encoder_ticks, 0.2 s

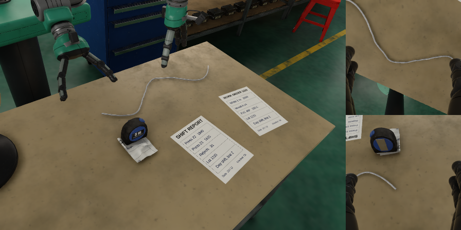R joints -35 8 -5 37 49 -13 90, 591 -50 112, 78 -11 -62, -16 -99 -2, 126, tips 0 -75 146, 12 74 147, -12 74 147. L joints -3 11 2 20 -6 20 113, 663 216 162, 8 2 -100, 35 -94 1, 126, tips 0 76 146, 12 -74 147, -12 -74 147. Camera 1099 -372 602, -39 60 -70, 74 66 14
1653,2137,1991,2465,2604,1902,3076,126,0,-75,146,12,74,147,-12,74,147,2016,2177,2075,2280,1984,2275,3339,126,0,76,146,12,-74,147,-12,-74,147

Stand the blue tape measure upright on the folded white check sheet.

1653,2137,1990,2465,2605,1902,3076,126,0,-75,146,12,74,147,-12,74,147,2018,2175,2078,2283,1981,2273,3328,126,0,75,146,12,-74,147,-12,-74,147
